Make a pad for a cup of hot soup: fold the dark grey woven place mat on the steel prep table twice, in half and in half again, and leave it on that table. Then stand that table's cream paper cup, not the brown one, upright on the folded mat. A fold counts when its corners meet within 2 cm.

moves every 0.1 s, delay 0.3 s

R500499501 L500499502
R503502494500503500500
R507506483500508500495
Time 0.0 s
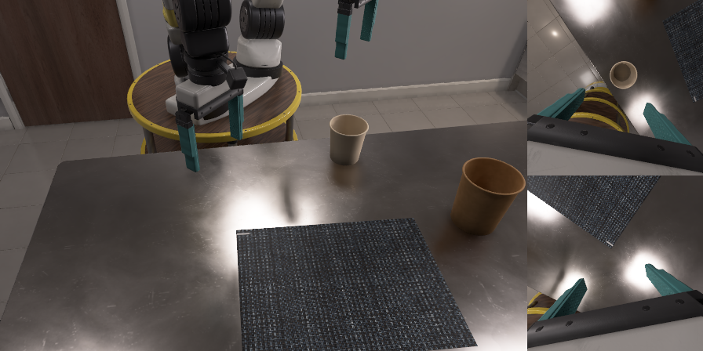C540 R473622408500600500440500420110e443532488 L546602479500600500440500420110e515531561

R512510472500512500500
R516513464499515500478
R518516461499517500500
R517517460499518500479
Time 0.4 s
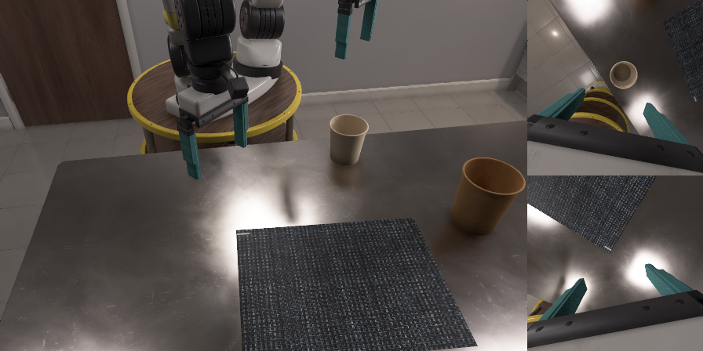C540 R476624400500600501432500427110e445536480 L546602479500600500440500420110e515531561

R516520462499518500500
R516524464499517500483
R513531469499517500500
R511537475499518499487
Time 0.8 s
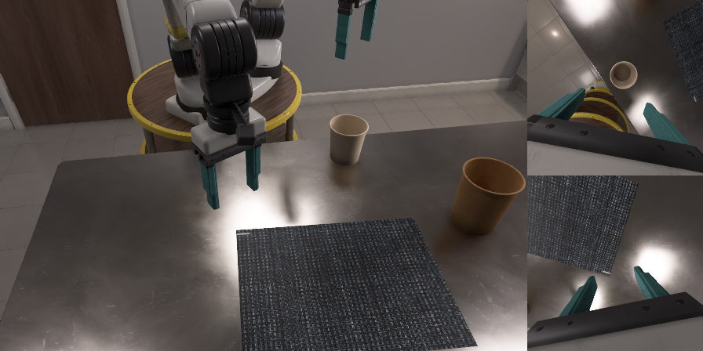C540 R484632383500600501415500447070e452547463 L546602479500600500440500420110e515531561

R508541482499518499500
R506543488499517500500
R503542493499515500500
R502538497499512500500
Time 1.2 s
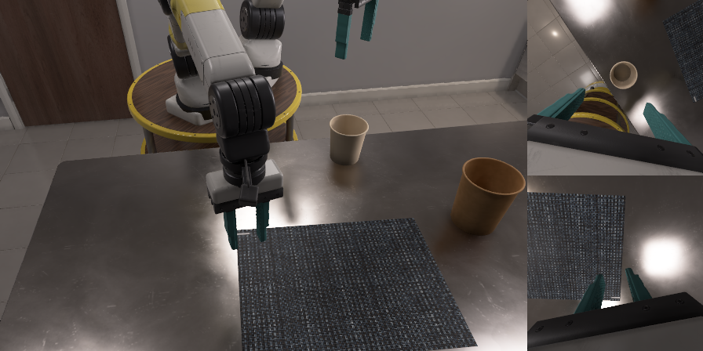C540 R489648371500600501404500472040e459560451 L546602479500600500440500420110e515531562

R500531500499508500500
R500522501
R499513501
hold
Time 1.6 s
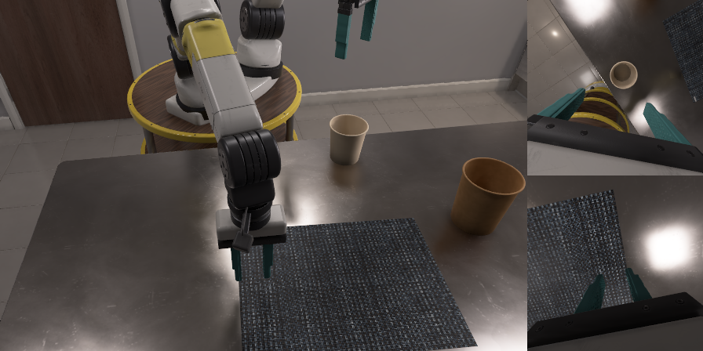C540 R491667368500600500400500490040e462566446 L546602479500600500440500420110e515531562

R500499501
hold
hold
hold
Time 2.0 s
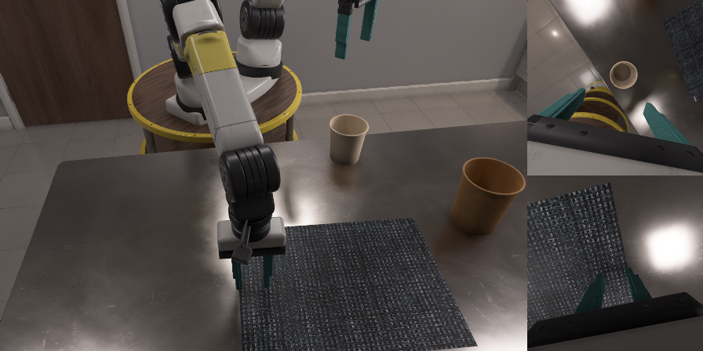C540 R491669368500600500400500490040e462567445 L546602479500600500440500420110e515531562

hold
R499498502
R499497503
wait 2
R500499501
R500501501
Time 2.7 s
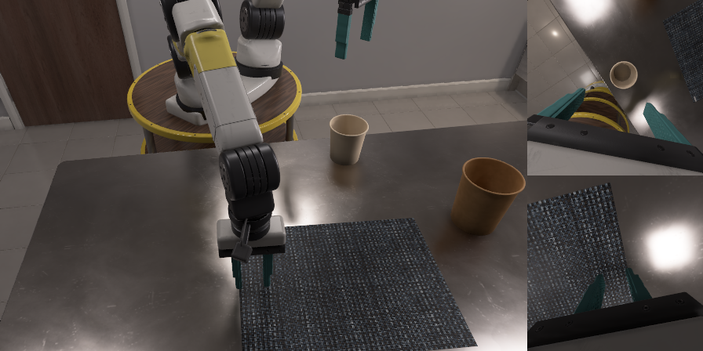C540 R490669369500600500400500490040e462567446 L546602479500600500440500420110e515531561

R500503501
R499504501
R499504501500501500500
R500505501
R500505501
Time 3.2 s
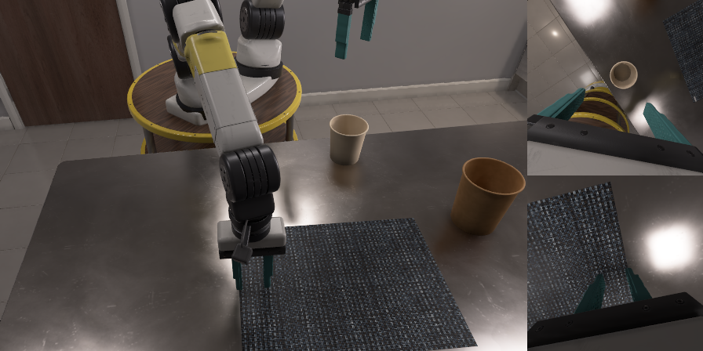C540 R490670368500600500400500490040e462568445 L546602479500600500440500420110e515531561

R500504501
R500504501
R500499501
hold
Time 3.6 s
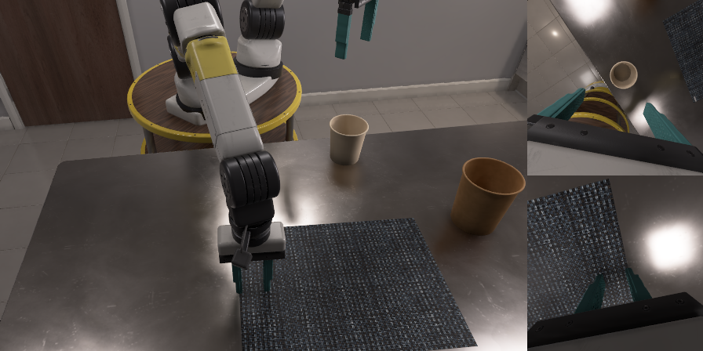C540 R490672368500600500400500491040e462569444 L546602479500600500440500420110e515531562

hold
R499499502
hold
hold
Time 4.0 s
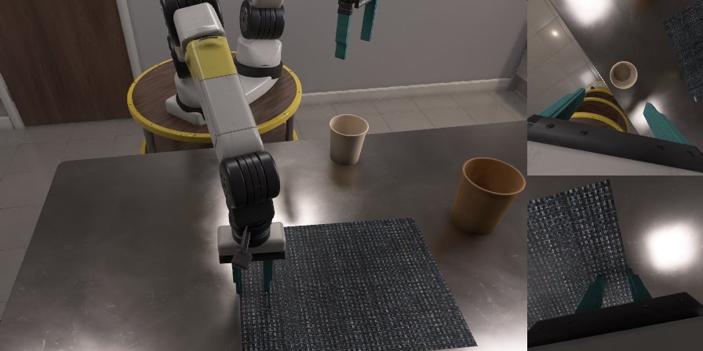C540 R490672368500600500400500491040e462569444 L546602479500600500440500420110e515531561

R500499502500500500493
R500500502
R500502503500500500490
R500504502
R500504502500500500490
R500503502500500500494
R501503502500500500490
hold
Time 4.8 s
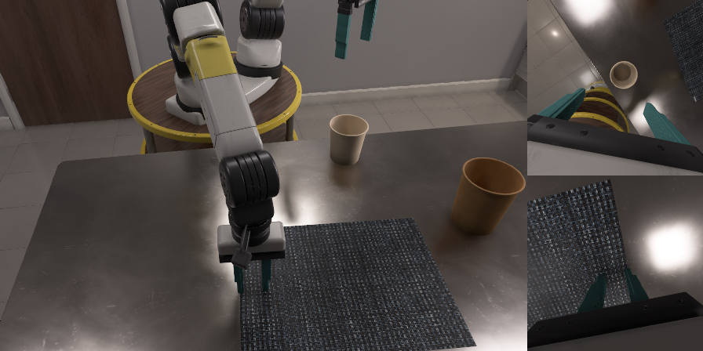C540 R490672368500600500400500491031e462569445 L546602479500600500440500420110e515531561

R501503502500500500495
hold
R500503503500500500495
R501503502
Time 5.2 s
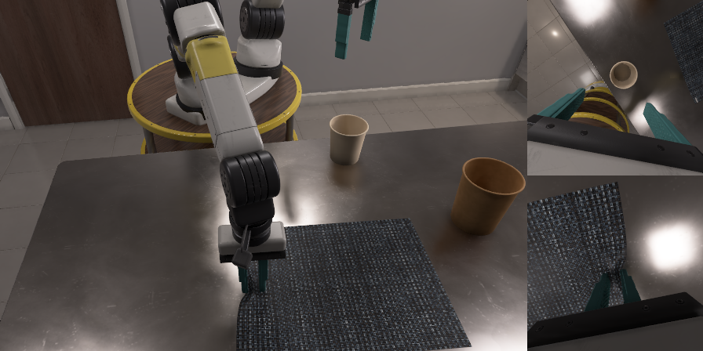C540 R491672368500600500400500491017e463569445 L546602479500600500440500420110e515531561

R501503502500500500494
R501503502500500500494
hold
hold
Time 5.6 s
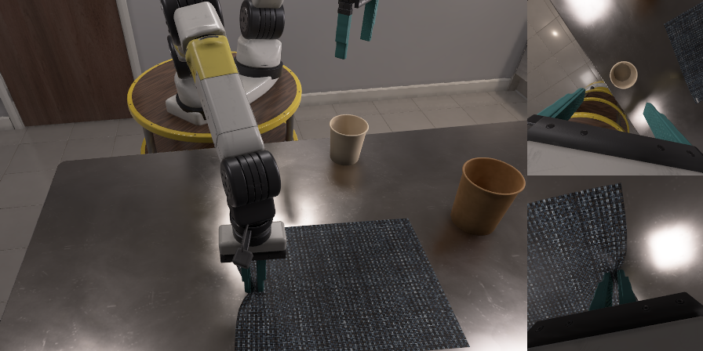C540 R491672368500600500400500491005e463569445 L546602479500600500440500420110e515531561

R501502502
hold
R502503503
hold
R502503502
R501503501
hold
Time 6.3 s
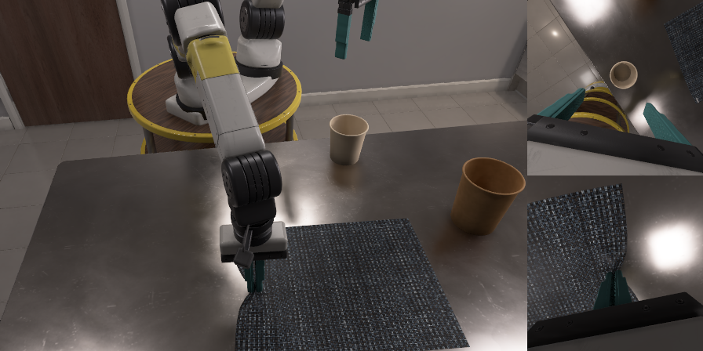C540 R491672368500600500400500491004e463569445 L546602479500600500440500420110e515531561

hold
R501491502
R503482502
R508472502500499500495
R513466503
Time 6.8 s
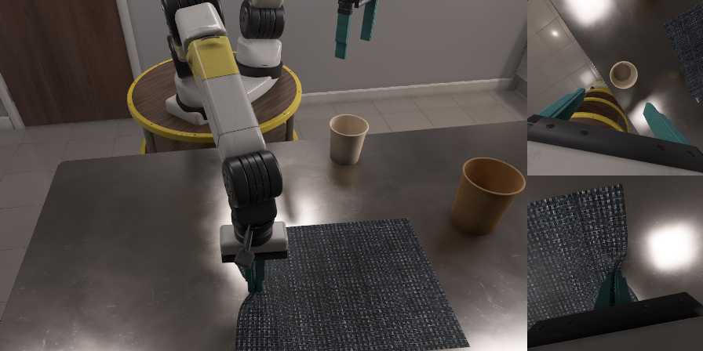C540 R492671368500600500400500491003e463568445 L546602479500600500440500420110e515531561

R521462503499500499500
R528462504498500498500
R536466504497500498500
R541470504496500497500
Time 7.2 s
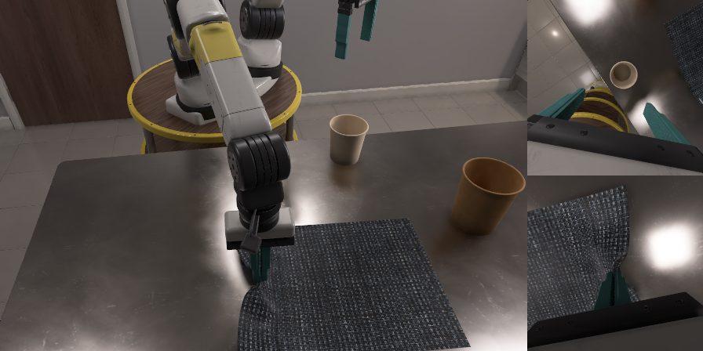C540 R496660369500600500400500491003e465565448 L546602479500600500440500420110e515531562

R545476505496500497500
R547481505496500497500
R550488505495500496500
R551493505495500496500
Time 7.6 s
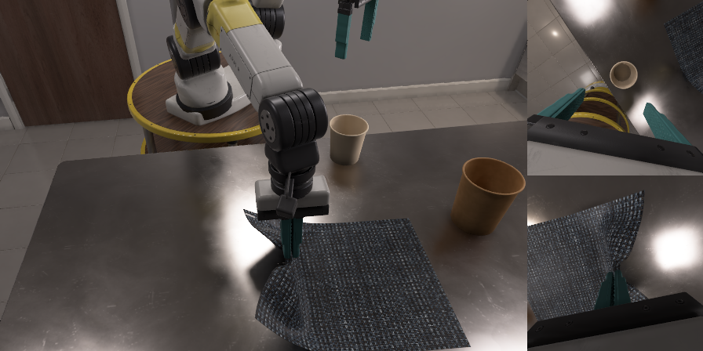C540 R512646370504600495401504491003e471562452 L546602479500600500440500420110e515531561

R551500505495500496500
R551506505495499496500
R548512505496499497500
R545517505497500498500
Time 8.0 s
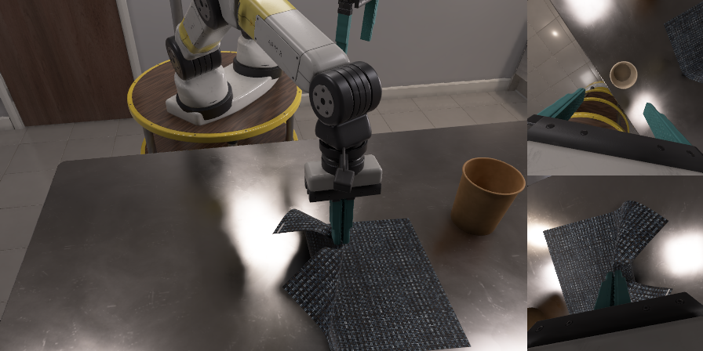C540 R535642372509599489401508490003e481565453 L546602479500600500440500420110e515531561

R539523505
R533525504499500499500
R524523503
R515518503
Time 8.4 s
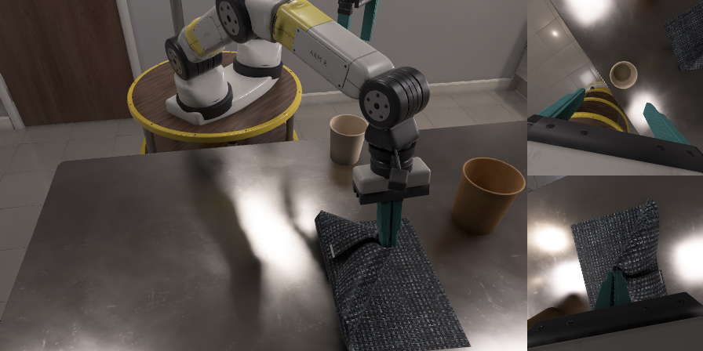C540 R555648374512598484401511489003e493574453 L546602479500600500440500420110e515531561

R506510502
R501502502
hold
hold
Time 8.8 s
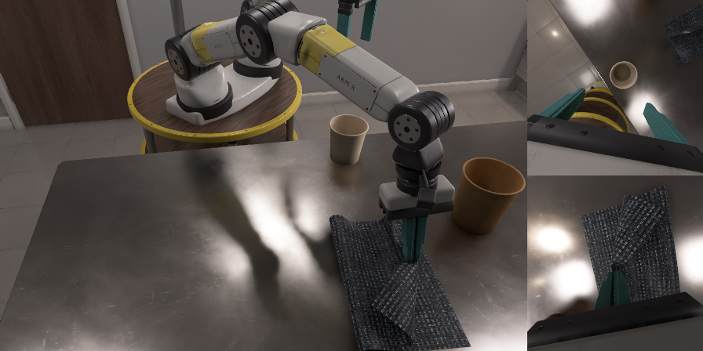C540 R565658374513598484401511489003e498581452 L546602479500600500440500420110e515531562

hold
hold
hold
hold
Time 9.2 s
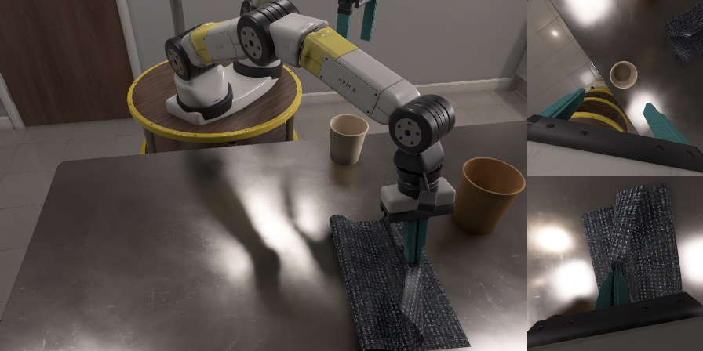C540 R565658375513598484401511489003e498581452 L546602479500600500440500420110e515531562

R500499502
hold
hold
hold
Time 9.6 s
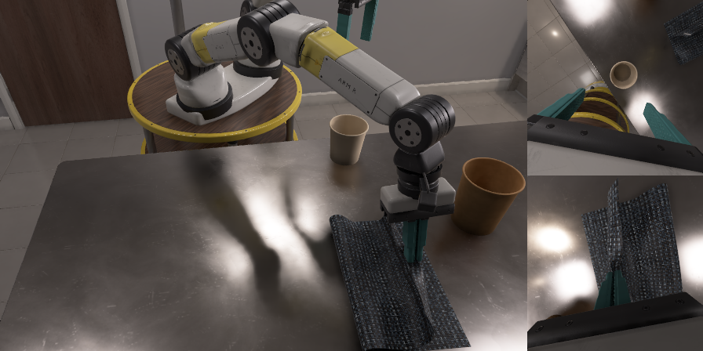C540 R565658375513598484401511489003e498581452 L546602479500600500440500420110e515531562

hold
hold
hold
hold
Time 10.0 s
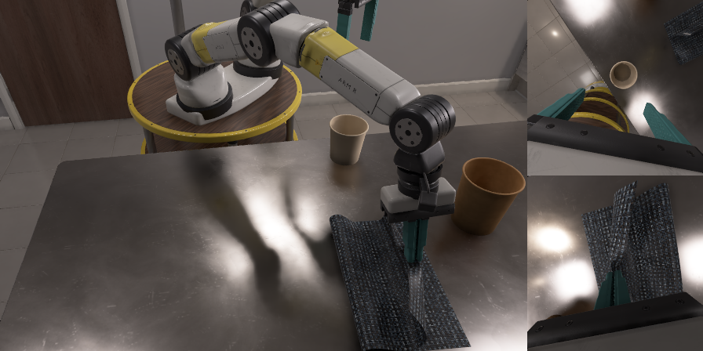C540 R565658375513598484401511489003e498581452 L546602479500600500440500420110e515531562

hold
hold
R502505501
R505512501
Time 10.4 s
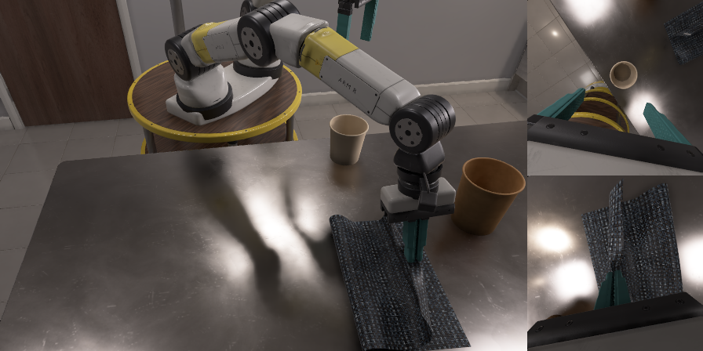C540 R565658375513598484401511489003e498581452 L546602479500600500440500420110e515531562

R506518502
R506519501
R503517501
R501512502500501499529
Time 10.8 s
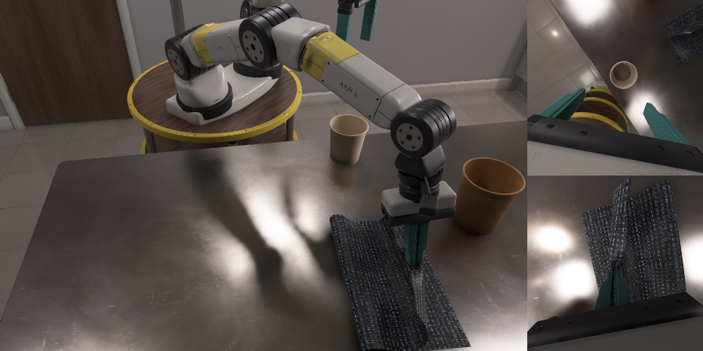C540 R566662375513598484401511489003e500585452 L546602479500600500440500420110e515531562

R500506502
hold
hold
hold
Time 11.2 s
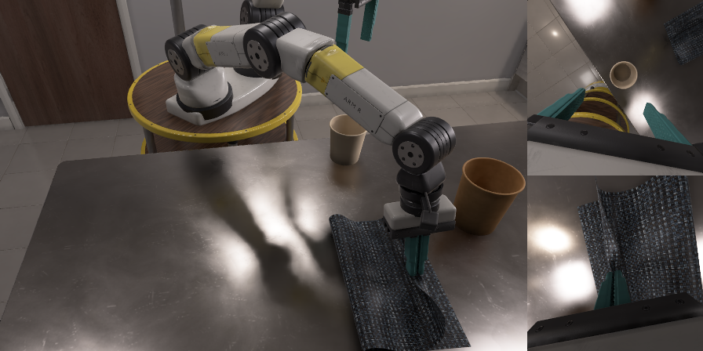C540 R568669375513598484401512490003e501587451 L546602479500600500440500420110e515531562

hold
hold
hold
hold
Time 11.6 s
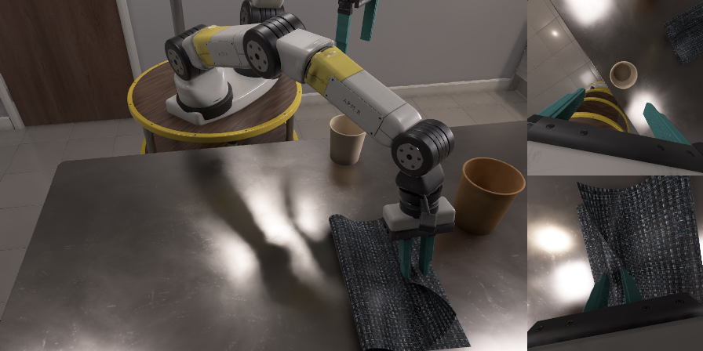C540 R568669374513598484401512490032e501587451 L546602479500600500440500420110e515531562

hold
hold
hold
hold
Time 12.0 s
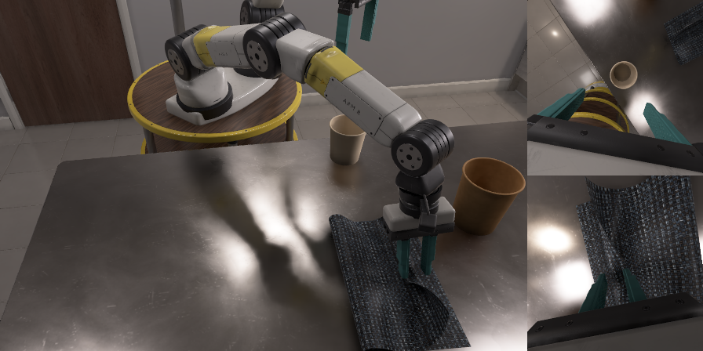C540 R568669374513598484401512490032e501587451 L546602479500600500440500420110e515531562

hold
R499488501498500500500 L503499507
R500476501497499499500 L507499513
R500471503498495499500 L509500518
R499473505499490501500 L511500519
R497478507499486502500 L512499520
R497483511500484503500 L512499521
R495486514500483504500 L512499521
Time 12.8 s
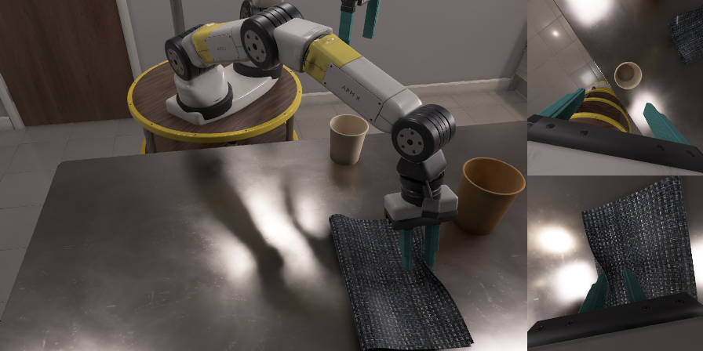C540 R568660375515597482402512484032e499582453 L549602484500600500440500420110e515530566

R495488516500483503503 L512500520
R494490517500483503500 L511500521
R493493518500483504505 L511499521
R493495519500483504500 L512499521
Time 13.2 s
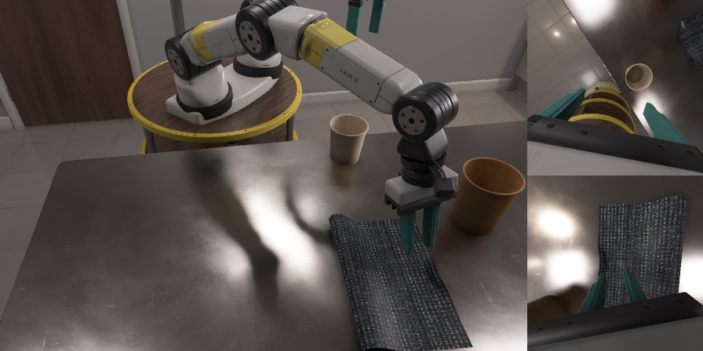C540 R566653379514598485408507461032e496576454 L555602493500600500440500420110e514529572

R493496519500483503503 L512500520
R493497518500483503500 L511500520
R493499519500483504500e492494500 L512499521
R493501519500483504500e493495500 L512499520
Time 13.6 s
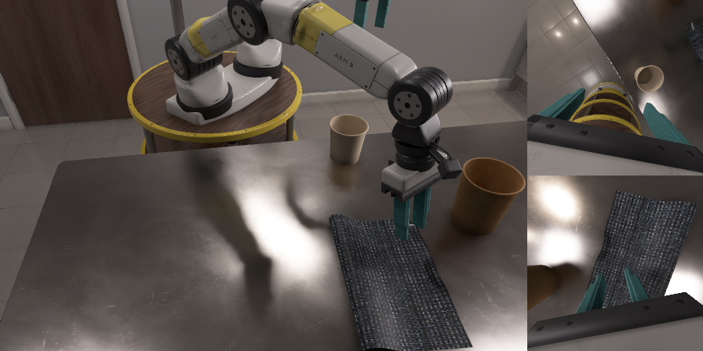C540 R564651387513599488421503438039e492569457 L560602501500600500440500420110e514528577

R493502518500483503505 L512500520
R493504518501483503500 L511500521
R493505518501483504500 L511499520
R494508517500483504500 L512499520
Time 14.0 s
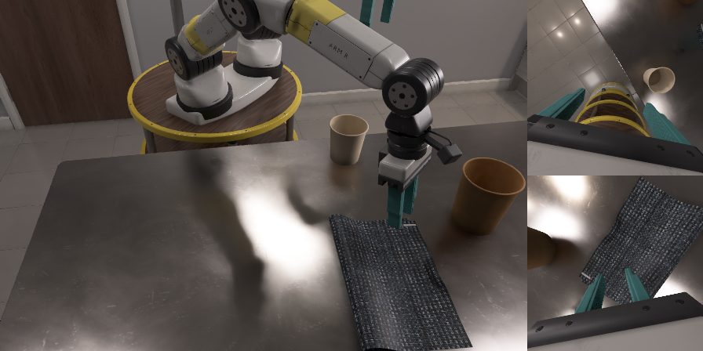C540 R561651394510599491440499420044e488565458 L565602510500600500440500420110e513528582

R494510516500484503500 L512500520
R494511514500484503500 L511500520
R495512512500483503503 L510499520
R496514511500483503500 L509499517
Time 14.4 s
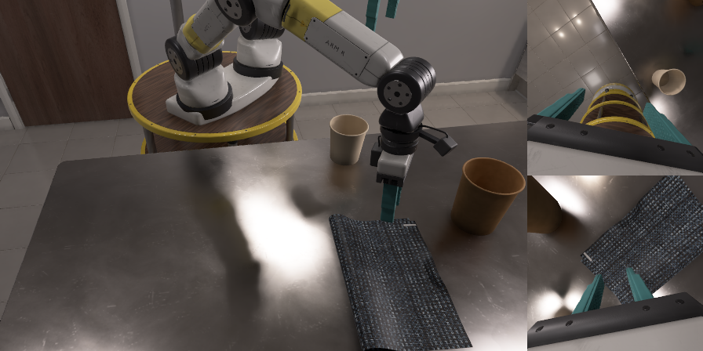C540 R558655402507600494466497406044e486562459 L572602519500600500440500420110e513527585

R496515509500483504500 L507500513
R496516507500483504500 L504500507
R496517505500484503500 L501499503
R497516504500489502500
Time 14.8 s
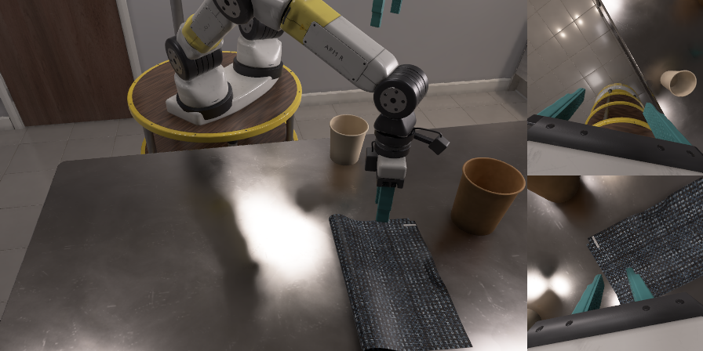C540 R556661406503600495491495400045e486563458 L576602526500600500440500420110e512527588

R499513503500494501500
R500507502
R499502501
hold
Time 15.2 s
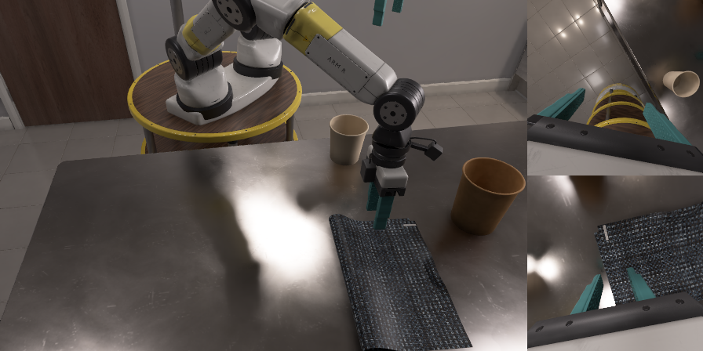C540 R555668408500600495508495400047e487566456 L576602527500600500440500420110e512527588

hold
R500499501
hold
hold
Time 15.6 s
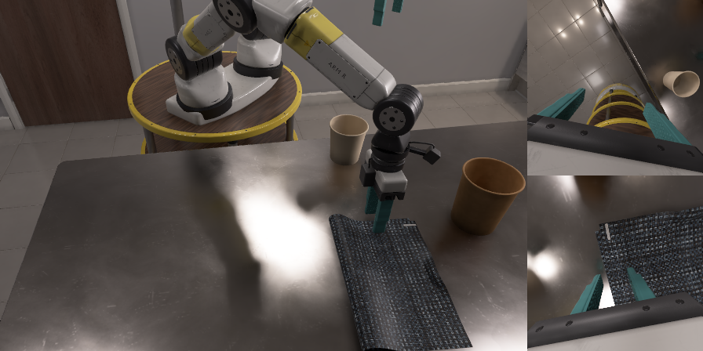C540 R555669408500600495509495401047e487566456 L576602527500600500440500420110e512527588

L499499502
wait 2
L499500501
hold
R500500501
R502501500500501500500
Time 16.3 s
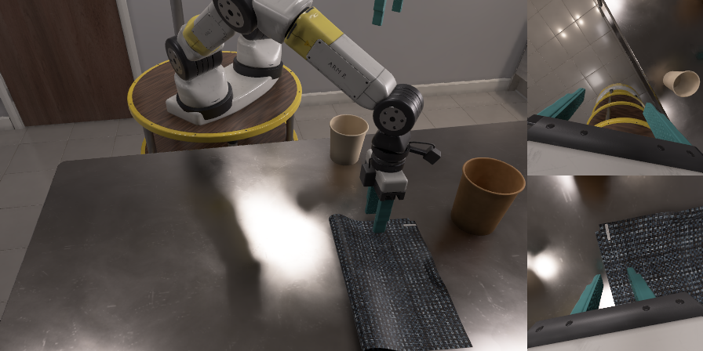C540 R555669408500600495509495401047e487566456 L576602527500600500440500420110e512527588

R503502499
R504503500500501500500
R504503500
R503503500500501500500
R501503500
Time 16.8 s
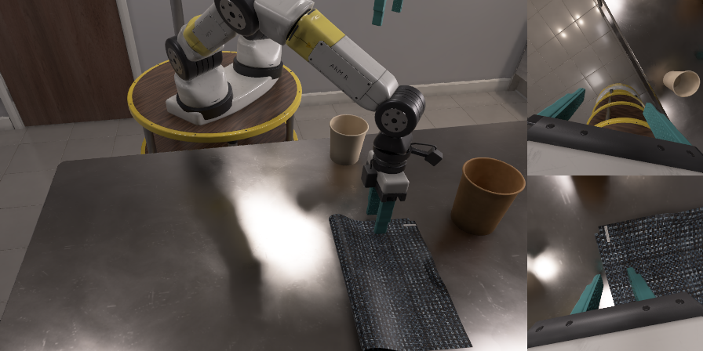C540 R557670408500600496508496400047e489567456 L576602527500600500440500420110e512527588

R500504500
R499505500
R499505501
R499499501
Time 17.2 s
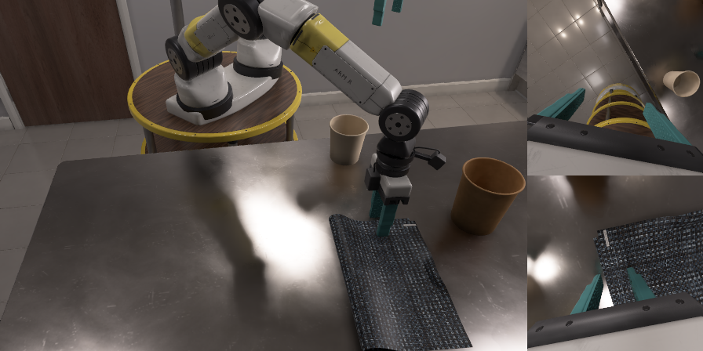C540 R558672407500600496507496400047e490569455 L576602527500600500440500420110e512527588

hold
hold
hold
hold
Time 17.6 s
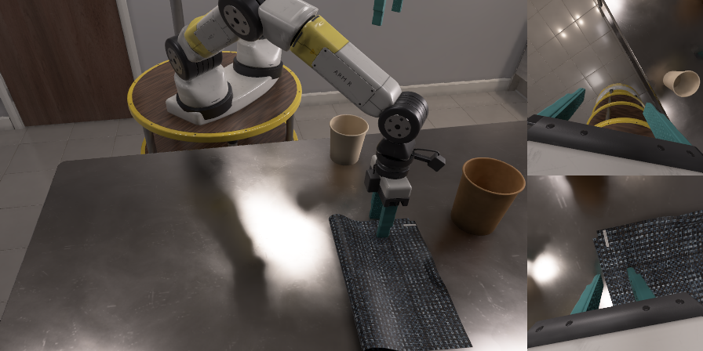C540 R558672407500600496507496400047e490569455 L576602527500600500440500420110e512527588

hold
R499499500500500500493
hold
R499499499500501500486
R499499498
R500499498499500500490
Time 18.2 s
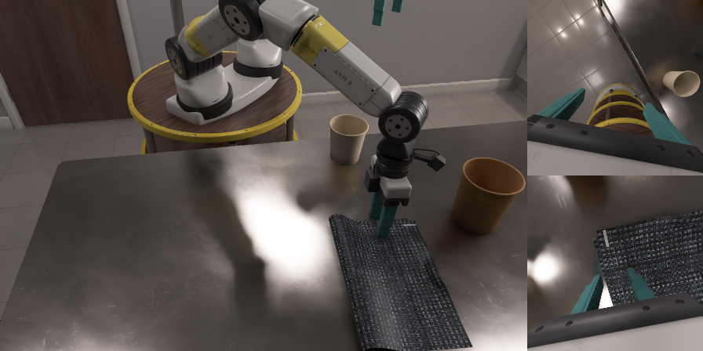C540 R558672407500600496507496400047e490569455 L576602527500600500440500420110e512527588

R500500497499500500490
R499502497500500500494
R499504497
R499504497500500500491
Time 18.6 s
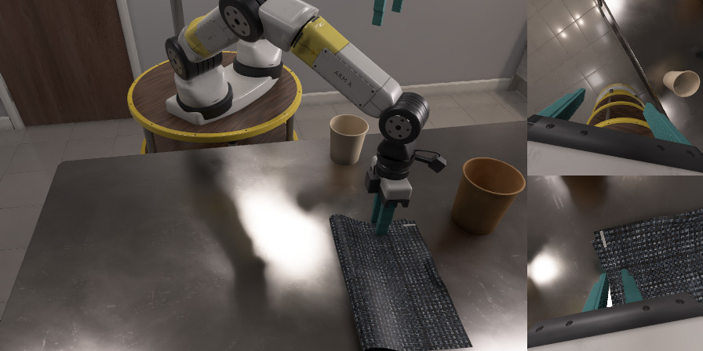C540 R558672406500600495507495400023e491570455 L576602527500600500440500420110e512527588

R499503497500500500490
R498503497500500500494
R498503498
R498504498
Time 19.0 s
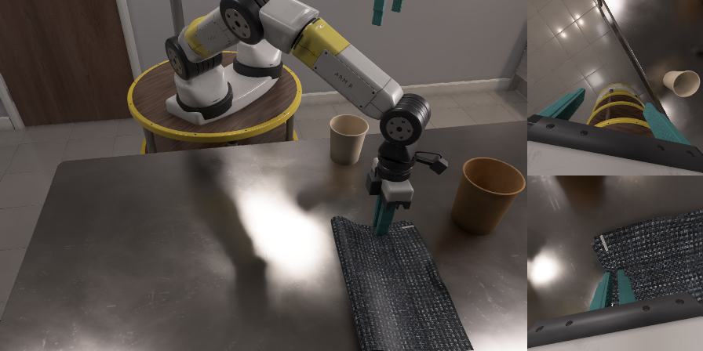C540 R558672404500600495506495400009e491571454 L576602527500600500440500420110e512527588

R499504497
R499503497
R498503498
R498504498
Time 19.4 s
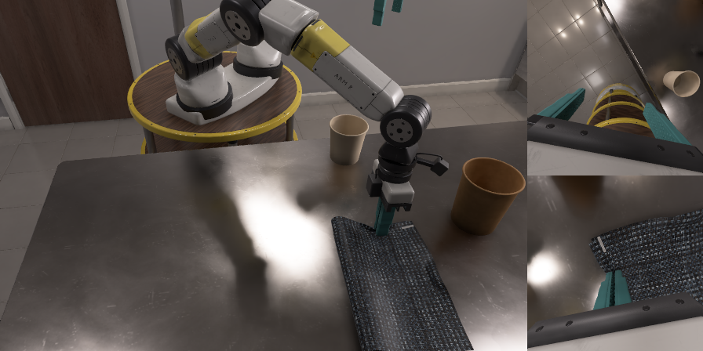C540 R558672403500600495506495400004e491572454 L576602527500600500440500420110e512527588

hold
hold
hold
R499498501
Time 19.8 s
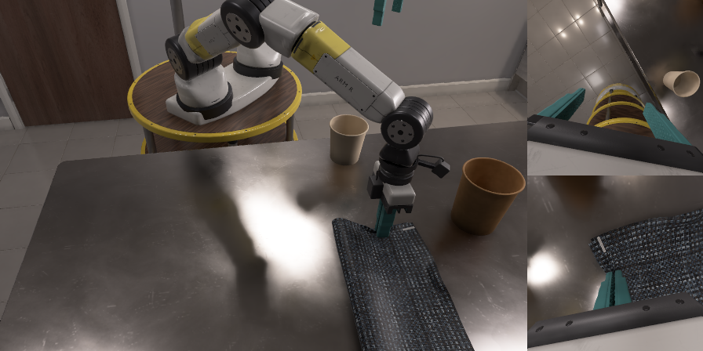C540 R558672402500600495506495400004e491572453 L576602527500600500440500420110e512527588

R498497501
R498495505
R498494511
R498495522
R497497531
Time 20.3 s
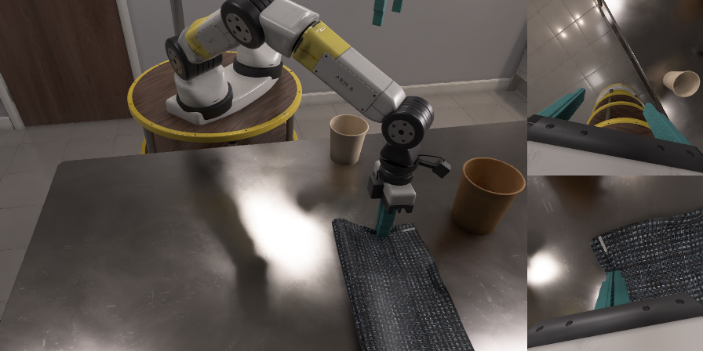C540 R558672402500600495506495400002e491571454 L576602527500600500440500420110e512527588

R497498537
R498499539
R498499537
R497498534
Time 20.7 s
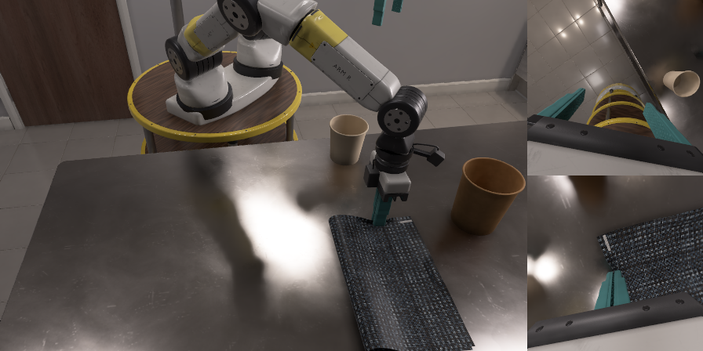C540 R557670414500600495506495400002e489563459 L576602527500600500440500420110e512527588

R498492526
R499485516
R499477505
R499471495
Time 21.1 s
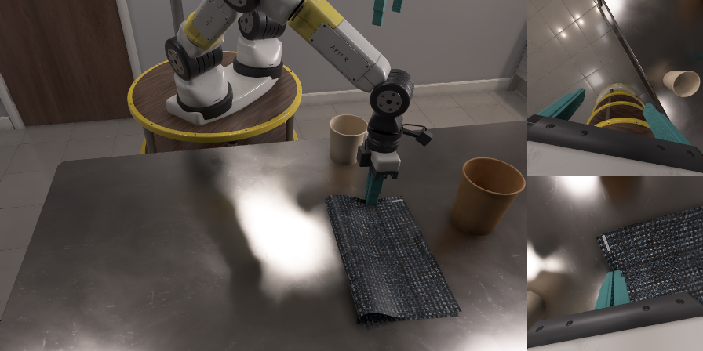C540 R556670427500600495506495400002e487556465 L576602527500600500440500420110e512527588

R500467486
R501466481500500499500
R502468475499500498500
R502471469497499497500
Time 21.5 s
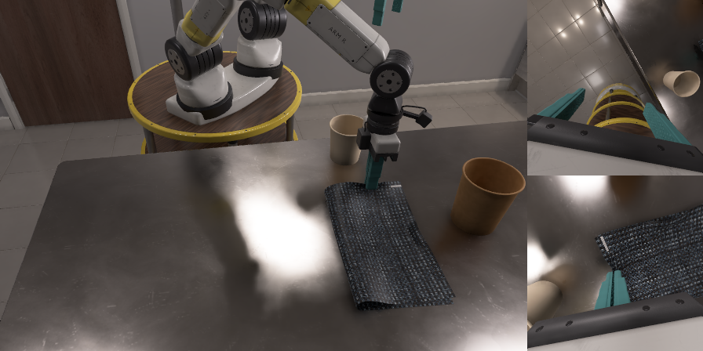C540 R556657427500600495506495400002e485553467 L576602527500600500440500420110e512527588

R502477465497500497500
R502482462497500497500
R502488459497500497500
R502494458497500497500
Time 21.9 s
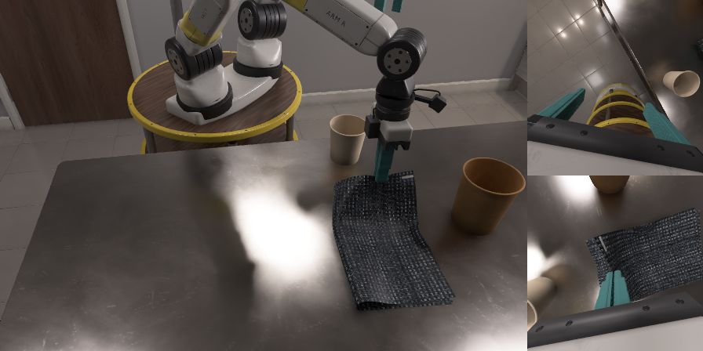C540 R558645413504600492507492401002e483554465 L576602527500600500440500420110e512527588

R502501458497500497500
R502507459497500497500
R502513461497500497500
R502518464497500498500
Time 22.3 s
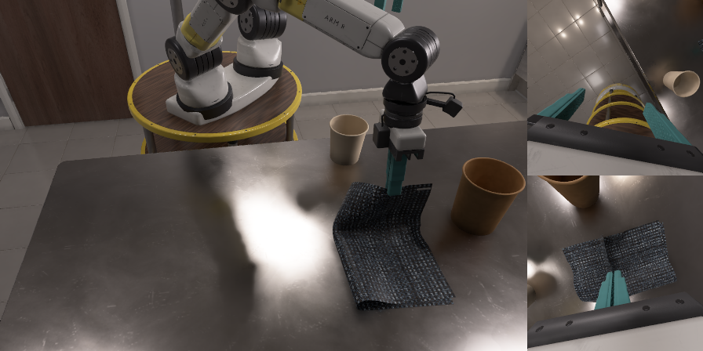C540 R559642397508599489506489401002e486562458 L576602527500600500440500420110e512527588

R501522469
R501525475
R500523482
R500518488
